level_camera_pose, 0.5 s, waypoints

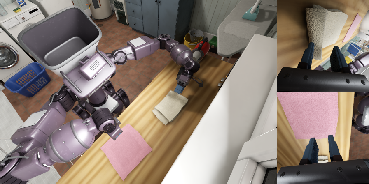R -187 644 205, -1 100 0, -75 -1 66, 26. L 184 748 501, -47 67 -57, -42 -74 -52, 40. Camera 820, -9 82 56, 99 11 0
R453661301499600500425499566026 L546687375453567443458426448040

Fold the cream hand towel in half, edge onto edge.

L553684371467585460446448434034
